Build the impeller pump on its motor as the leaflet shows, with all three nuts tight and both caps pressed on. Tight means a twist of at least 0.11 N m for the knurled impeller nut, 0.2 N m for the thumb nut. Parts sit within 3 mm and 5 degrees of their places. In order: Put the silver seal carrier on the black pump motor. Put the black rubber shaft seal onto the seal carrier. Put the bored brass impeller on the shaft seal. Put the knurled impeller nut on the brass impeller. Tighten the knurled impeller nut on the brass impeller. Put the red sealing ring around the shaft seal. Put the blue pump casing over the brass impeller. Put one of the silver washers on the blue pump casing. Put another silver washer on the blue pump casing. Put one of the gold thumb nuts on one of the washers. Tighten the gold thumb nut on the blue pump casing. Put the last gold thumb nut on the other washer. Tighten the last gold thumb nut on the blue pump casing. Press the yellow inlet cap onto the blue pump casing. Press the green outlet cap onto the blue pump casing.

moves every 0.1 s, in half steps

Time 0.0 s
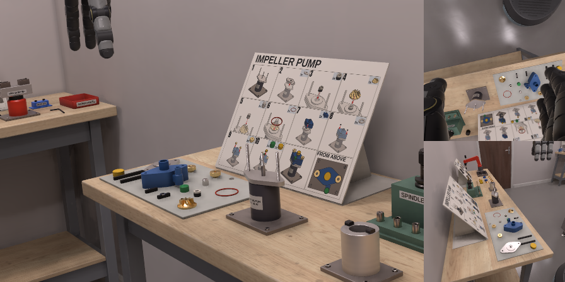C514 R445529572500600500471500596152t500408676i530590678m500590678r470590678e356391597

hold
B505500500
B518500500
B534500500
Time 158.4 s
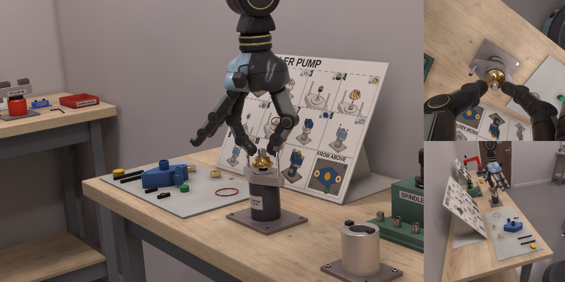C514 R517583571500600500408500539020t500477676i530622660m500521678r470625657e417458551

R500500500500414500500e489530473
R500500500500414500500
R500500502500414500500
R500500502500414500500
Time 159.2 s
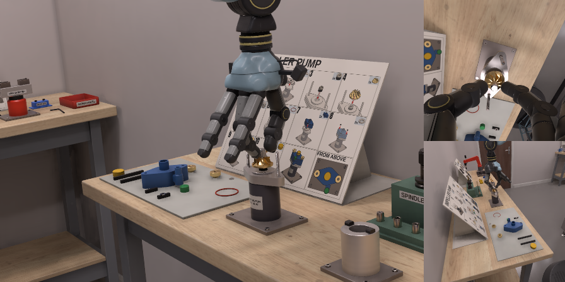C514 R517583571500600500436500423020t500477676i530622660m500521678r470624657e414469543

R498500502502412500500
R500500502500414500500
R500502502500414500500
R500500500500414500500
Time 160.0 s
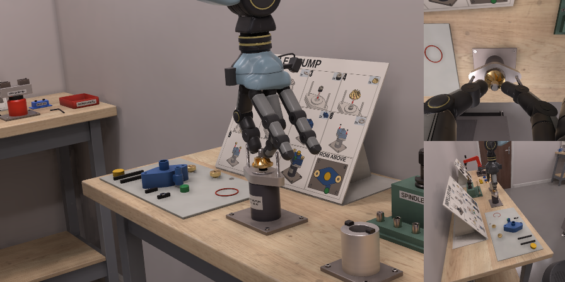C514 R516583571500600500556500417020t500477676i530622660m500521678r470624657e411477539

R500500498500418500500
R500502500500418500500
R500500500500418500500
R500502502500426500500
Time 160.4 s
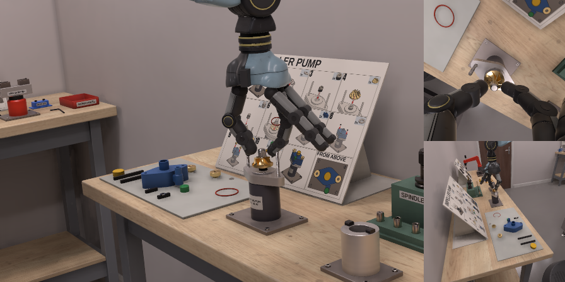C514 R516583571500600500593500463020t500477676i530622660m500521678r470624657e411482537

R500502500500436500500
R500502500500448500500
R500502500500460500500
R500502500500472500500
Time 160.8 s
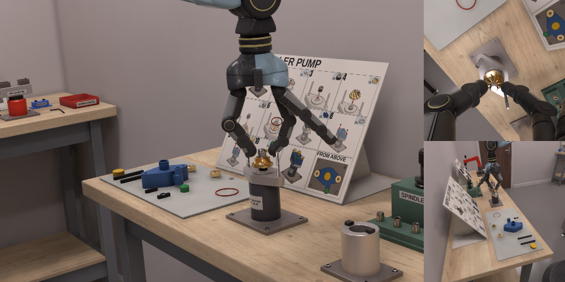C514 R516584571500600500600500498020t500477676i530622660m500521678r470624657e410484536

R500502500500482500500
R498502500500490500500
hold
R500500502
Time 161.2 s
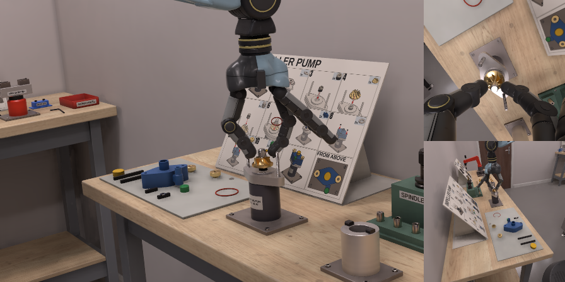C514 R516584571500600500600500505020t500477676i530622660m500521678r470624657e410484536

hold
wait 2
Rt500503500i500503497m500496499
Rt500505500m500494499
Rm500494500
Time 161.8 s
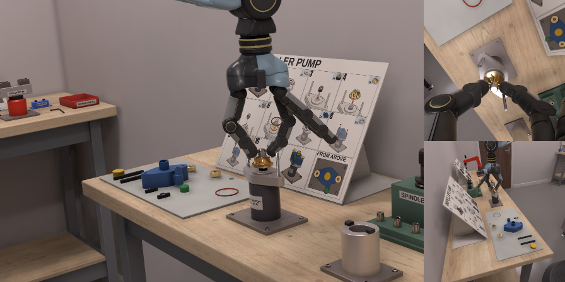C514 R516584571500600500600500504013t500480676i530621660m500517678r470624657e410484536

Rt500505500m500495500
Rt500499500m500495500
Rt500504499m500494498
Rt500513495i500501499m500480491r500495504
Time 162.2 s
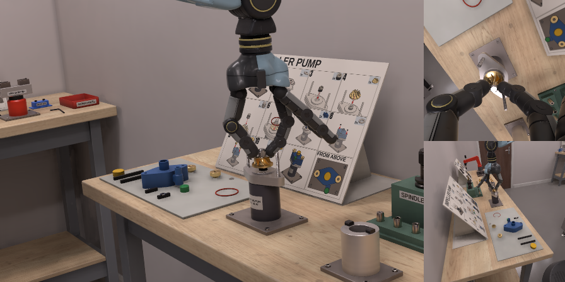C514 R517584571500600500600500504011t500481676i530621661m500515679r470624657e410484536

Rt500522490i500497502m500468483r500493506
Rt500524488i500494505m500464479r500493506
Rt500524489i500493505m500463479r500492506
Ri500495503r500492506
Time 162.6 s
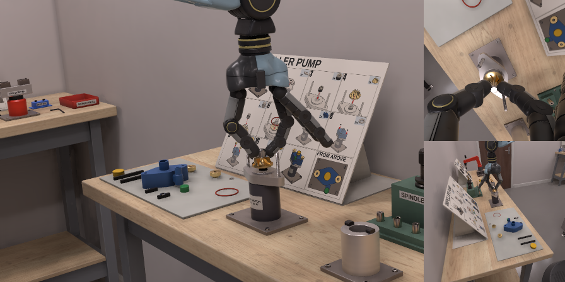C514 R516584571501600500600499504008t500483675i530612668m500515678r470615665e410484536

Ri500496503r500492506
Ri500493504r500492505
R500500498498510502500r500492505
R500500498498532502500i500497502r500494504
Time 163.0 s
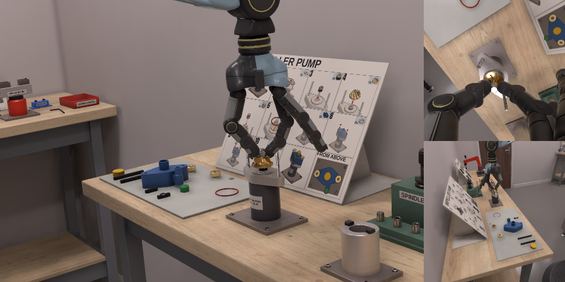C514 R516584571501600500600499499008t500483675i530604672m500515678r470605671e410484536

R500500498500556502500i500496502r500494504
R500500498500574502500e507476511
R500500498500584502500i500497501m500462478r500499500
R498500498500588502500i500497501
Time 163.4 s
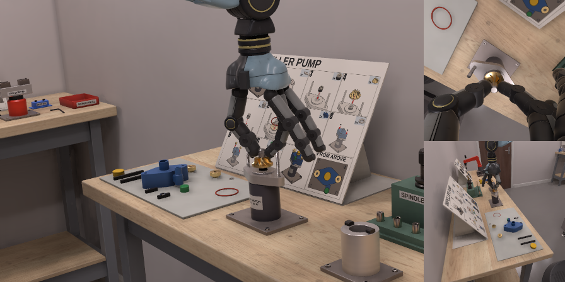C514 R517584571501600500585499447008t500483675i530601674m500515678r470601674e411480538

R498500498500588502500i500496502r500501499
R498500498500586504500i500495502r500498501
R498500498500586504500
R498500498502588502500
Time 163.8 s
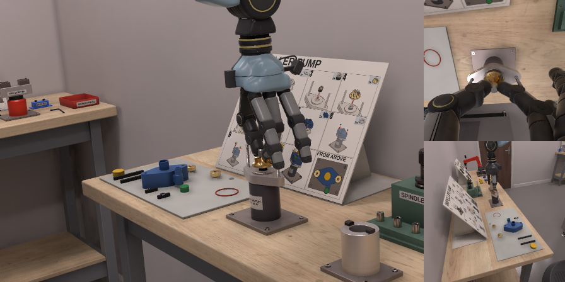C514 R517584571501600499537499407008t500483675i530595676m500515678r470600674e412476540

R498500500502588502500i500499500r500498501
R498500500502586502500
R498500500502586502500
R496500500502588500500
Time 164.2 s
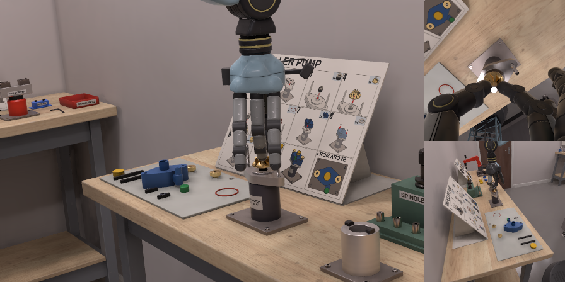C514 R517584571500600500475500403008t500483675i530595676m500515678r470599675e413471542

R498500502502588500500
R498500502502586500500
R498500502502586502500
R498502502502586500500
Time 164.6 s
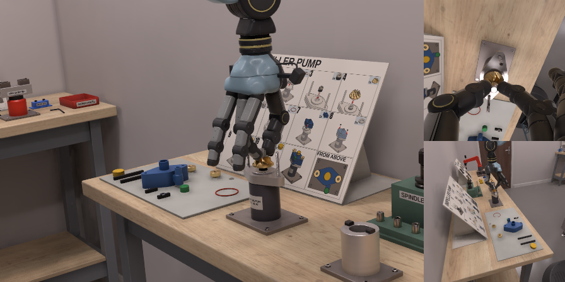C514 R517584570500600499422499437008t500483675i530595676m500515678r470599675e415466546

R498502502502586500500
R498502504502586498500
R500502502502588498500
R500500502502590498500
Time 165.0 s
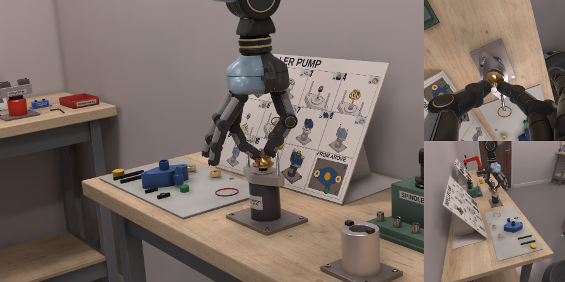C514 R516584570499600500400499497008t500483675i530595676m500515678r470599675e416461550

R500500502502590498500
R500502502500590498500
R502502502500590498500
R502502504500590498500
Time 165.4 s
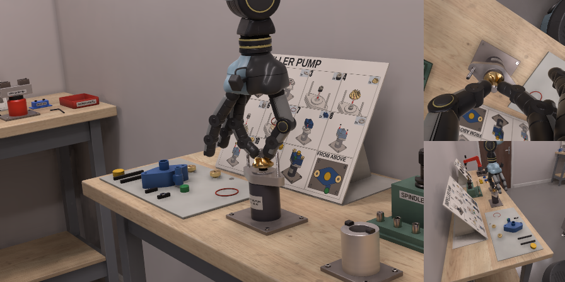C514 R516584571499600500419499559008t500483675i530595676m500515678r470599675e419456554

R502502502500590498500
R502502502498590498500
R502502502498590498500
R502502502498592498500
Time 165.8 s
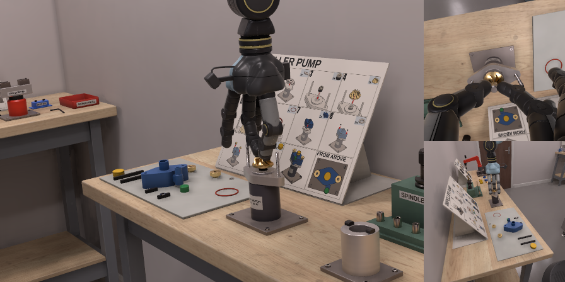C514 R516584571499600501473499596008t500483675i530595676m500515678r470599675e421451560

R502502500498594498500
R502500500498594498500
R502500500498594498500
R502500500498596500500
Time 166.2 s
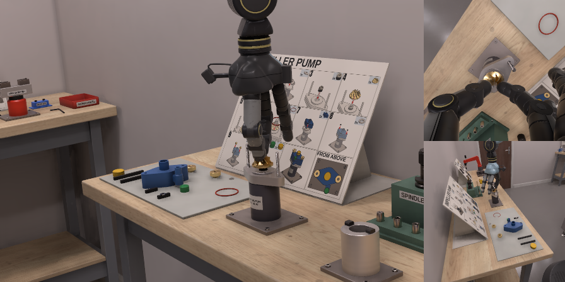C514 R516584571500600501541499591008t500483675i530595676m500515678r470599675e423446567

R502500498496586500500e513488529
R502502500496562500500
R502502498498536500500
R502502498498516502500
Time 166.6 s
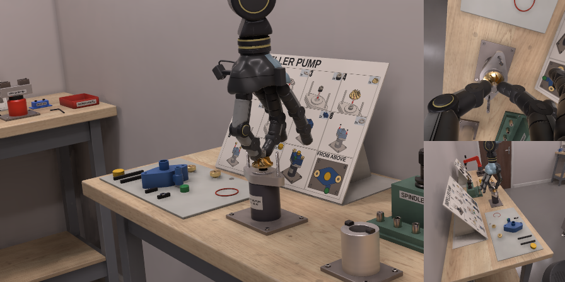C514 R516584571500600501574499568008t500483676i530595676m500515678r470599675e425444571

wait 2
Rt500518492m500469483r500499500
Rt500507497m500487495
Rt500499500m500501500r500501500
Rr500501500
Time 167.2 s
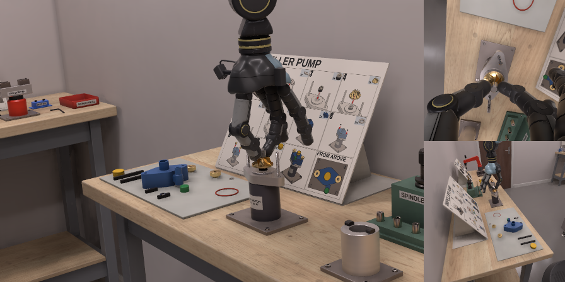C514 R516584571500600501574499567011t500482676i530595676m500516679r470599675e425444571

Rt500499500m500501500
Rt500499500m500501500
Rt500497500m500503500
Rt500496500m500505500
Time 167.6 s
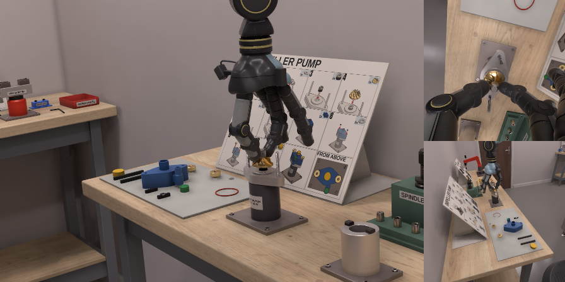C514 R516584571500600500574500567014t500480676i530595676m500518678r470599675e425444572

Rt500495500m500505500
Rt500498500
Ri500511495m500501500r500510494
Ri500517491m500499500r500515491
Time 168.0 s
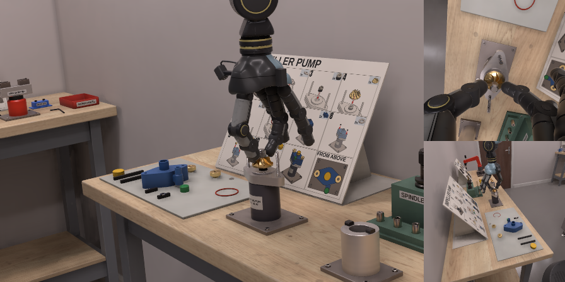C514 R516584571499600500574500567021t500477676i530601673m500522678r470604672e425444572

Ri500517490r500515490
Ri500516489r500513490
Ri500513490r500511491
Ri500510492r500509493
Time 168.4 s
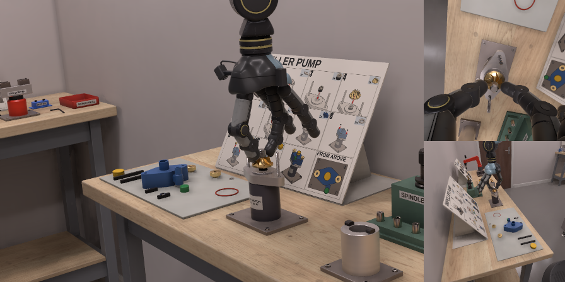C514 R516584571499600500574500568020t500477676i530620661m500521678r470621660e425444572

R500498500500488500500i500506495
R500496500500472500500r500502498
R498496500500452500500
R498496502500438498500r500501499
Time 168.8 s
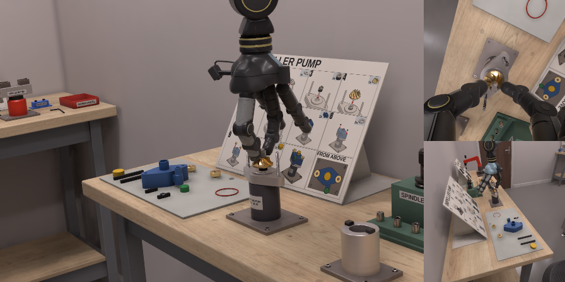C514 R516584571500600500554500584020t500477676i530624657m500521678r470621660e424445570

R500498500500422498500r500504496
R502496500500410500500
R502498498500406502500
R500498500500406500500r500503497
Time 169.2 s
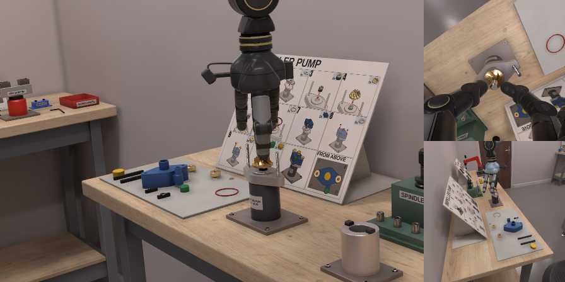C514 R517583571500600500492500600020t500477676i530624657m500521678r470622660e421448563

R500500500500408500500
R500500500500408500500r500503497
R500500500500408500500
R500500500500410500500
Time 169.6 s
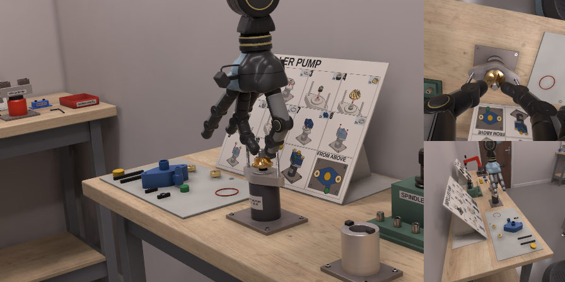C514 R516583571500600500431500572020t500477676i530624657m500521678r470621661e419453556

R500498500500410500500r500503497
R500500500500410500500
R498502500500410500500
R500500502502412500500r500503497
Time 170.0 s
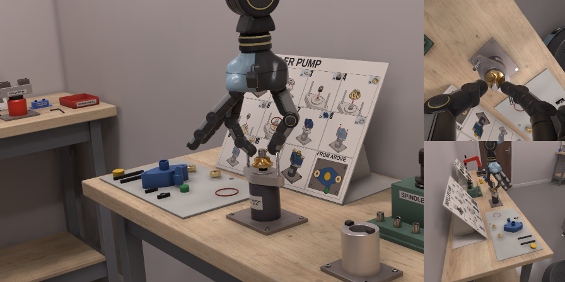C514 R516583571500600500401500514020t500477676i530624657m500521678r470620662e417459551

R498500502500414500500
R500500500500414500500r500503497
R498502500500414500500r500503497
R500502500500414500500r500503497
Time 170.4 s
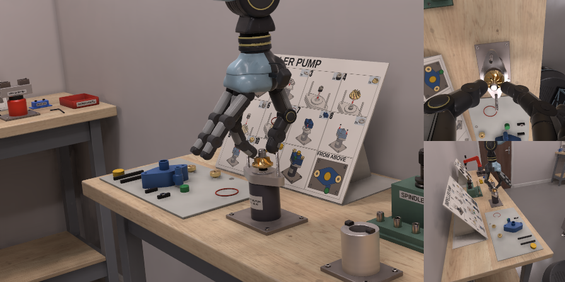C514 R516583571500600500412500452020t500477676i530624657m500521678r470617663e415464547

R500500502500412500500r500503497
R500500502500412500500
R500498500500414500500r500505496
R498500498500414500500r500506495e490530481
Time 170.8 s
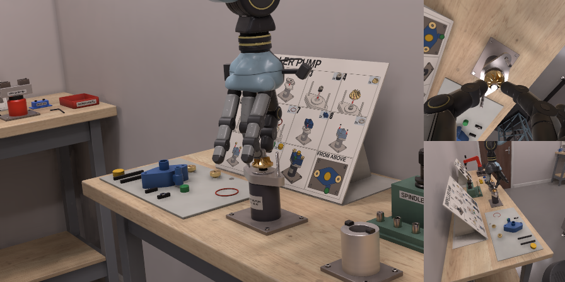C514 R516583571500600500458500409020t500477676i530624657m500521678r470617664e413469543

R500500500502414500500r500505496
R500500502500414500500r500505496
R500500502500414500500r500505496
R500500502500414500500r500505496
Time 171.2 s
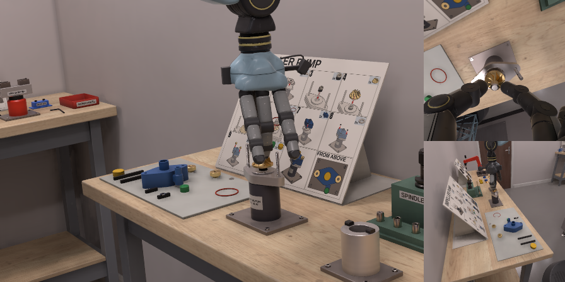C514 R516583571500600500521500402020t500477676i530624657m500521678r470622659e412474540

R500500500500414500500
R500500500500414500500
R500500502500416500500
R500500500500418500500r500502498
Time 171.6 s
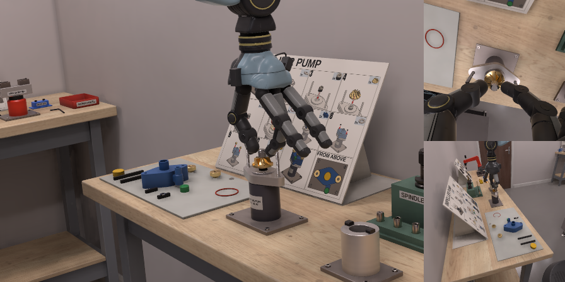C514 R516583571500600500574500433020t500477676i530624657m500521678r470623659e411478538

R500502498500418500500
R500502500500422500500
R500502500500432500500
R500502500500444500500r500503497
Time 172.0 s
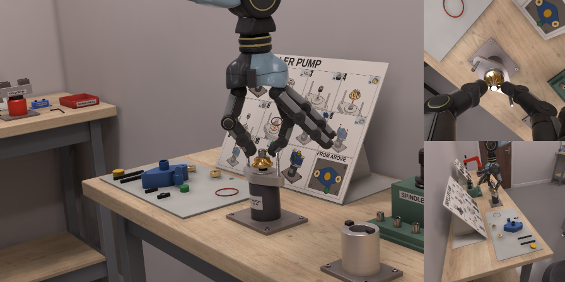C514 R516583571500600500598500481020t500477676i530624657m500521678r470623659e411482537

R500502500500456500500
R500502500500468500500
R500504500500478500500
R500502500500486500500
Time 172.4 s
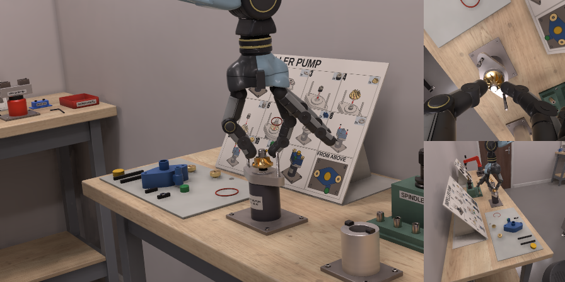C514 R517584571500600500600500503020t500477676i530624657m500521678r470622659e410483537

hold
hold
hold
Rt500504500m500496500r500502498
Rt500505500m500494500
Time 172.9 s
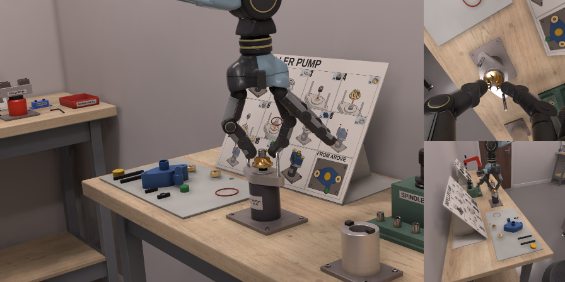C514 R517584571500600500600500504019t500478676i530624657m500520678r470622659e410484537

Rt500505500m500494500
Rt500505500m500494500
Rt500500499m500494500
Rt500500499m500497499
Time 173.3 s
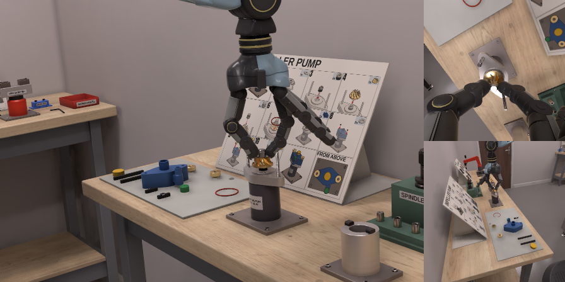C514 R517584571500600500600500504011t500480676i530624657m500515679r470621660e410483537

Rt500510496i500498502m500485493r500502498
Rt500520492i500494505m500473486r500498501
R498502500t500526488i500493506m500463478r500494504
Ri500492506r500493505
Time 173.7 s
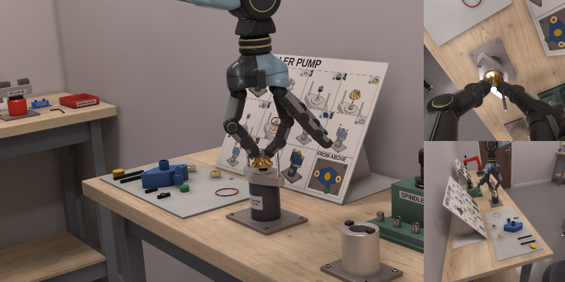C514 R517584571501600500600499504009t500483675i530618662m500515679r470613667e410483536

Rt500524489i500492506r500495503
Ri500492506r500499501
R500502498498512502500i500492505r500501499
R500502500498534502500i500492505
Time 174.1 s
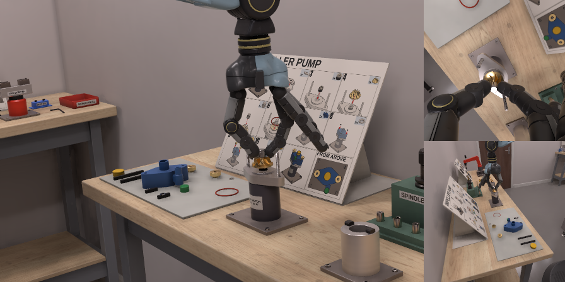C514 R517584571501600500600499498008t500483675i530608669m500515679r470608671e410483536

R500502500500558502500i500492505
R500502500500576502500i500492505r500496502e509476513
R498502500500584504500i500492504m500463478r500494503
R498500500500586504500t500523489r500494504
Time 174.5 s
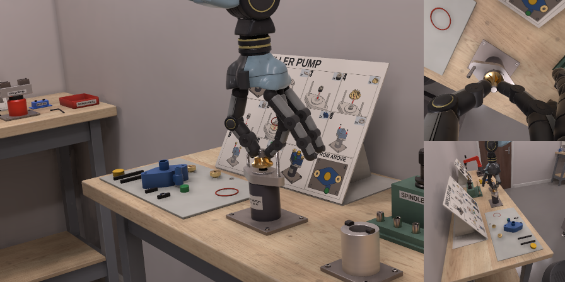C514 R517584571501600500584499446008t500483675i530599675m500515679r470604672e411479538

R498500500500588502500r500494503
R498500500500588502500i500497501
R498500500502586502500r500498501
R498500500502586502500r500497501
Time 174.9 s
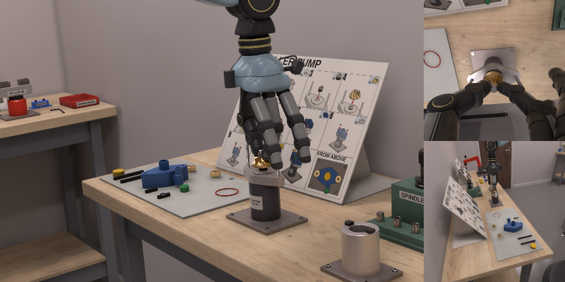C514 R517584571501600500536499407008t500483675i530595676m500515679r470599675e412474540

R498502500502586502500
R498502500502586502500
R498502500502586502500r500498501
R498502500502588502500
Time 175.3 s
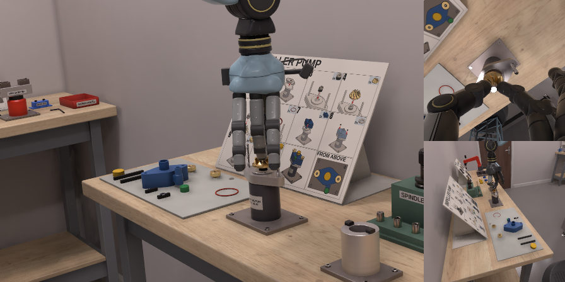C514 R517584571500600499473499404008t500483675i530595676m500515679r470596676e413469543

R498502502502588500500
R498502502502586500500
R498502502504586500500
R500502502504586500500
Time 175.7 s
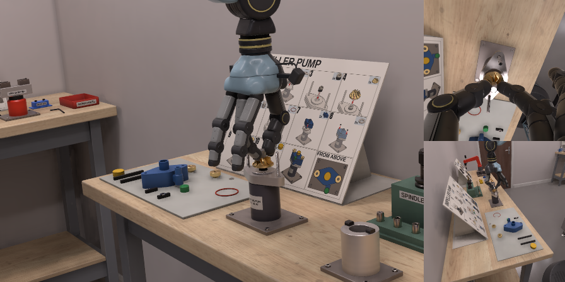C514 R516584570500600499421499439008t500483675i530595676m500515679r470595677e415464547

R500502502502588500500
R500502502502590498500
R500502502502590498500
R502502502502590498500
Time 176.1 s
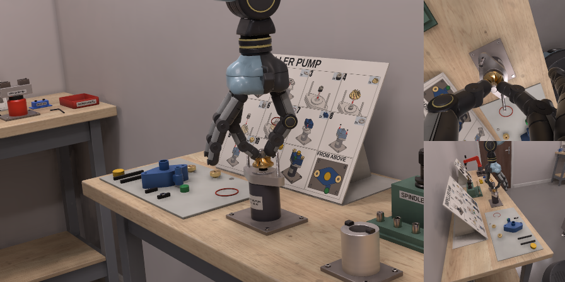C514 R516584570499600500400499500008t500483675i530595676m500515679r470595677e417459551

R502502502500590498500
R502502502500590498500
R502502502500590496500
R504502502500590496500
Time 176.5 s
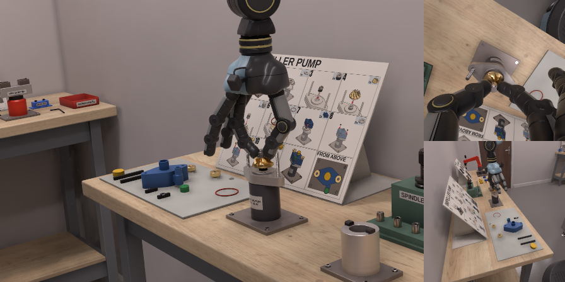C514 R516584571499600500421499561008t500483675i530595676m500515679r470595677e419454556

R504502502500592498500
R504502500500594498500
R504502500498594498500
R504502500498594498500
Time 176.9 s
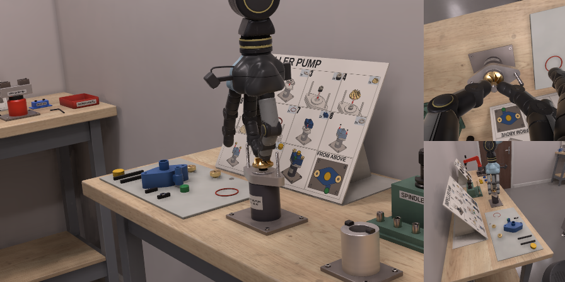C514 R516584571499600501478499597008t500483675i530595676m500515679r470595677e422450562

R504502500496594498500
R504502500496596498500
R504502500496596498500
R502502498498594498500
